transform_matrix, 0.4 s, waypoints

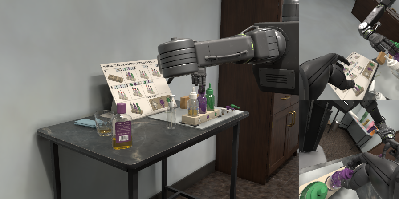R 441 -59 152, -3 1 -100, -51 86 2, 28, tips 12 17 105, 20 58 106, 5 59 106, -8 34 54, -18 34 48. L 474 141 222, 48 -43 -77, -57 52 -64, 25, tips 6 -21 104, 17 -79 105, 5 -37 53, -9 -36 47, -18 -35 42. Base. Camera -310 1153 397, 65 -73 -20, -75 -66 -1
right matrix: -0.857 -0.514 -0.027 0.441 -0.514 0.858 0.006 -0.059 0.020 0.019 -1.000 0.152; gripper: 0.028; thumb: 0.012 0.017 0.105; index: 0.020 0.058 0.106; middle: 0.005 0.059 0.106; ring: -0.008 0.034 0.054; little: -0.018 0.034 0.048
left matrix: -0.671 -0.567 0.477 0.474 -0.741 0.516 -0.429 0.141 -0.003 -0.642 -0.767 0.222; gripper: 0.025; thumb: 0.006 -0.021 0.104; index: 0.017 -0.079 0.105; middle: 0.005 -0.037 0.053; ring: -0.009 -0.036 0.047; little: -0.018 -0.035 0.042
base: 0.000 0.000 0.000

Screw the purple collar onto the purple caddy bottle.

right matrix: -0.857 -0.514 -0.027 0.440 -0.514 0.858 0.006 -0.059 0.020 0.019 -1.000 0.145; gripper: 0.011; thumb: 0.014 0.037 0.100; index: 0.019 0.048 0.103; middle: 0.005 0.049 0.102; ring: -0.008 0.034 0.052; little: -0.017 0.034 0.046
left index: 0.017 -0.078 0.105; ring: -0.009 -0.035 0.047
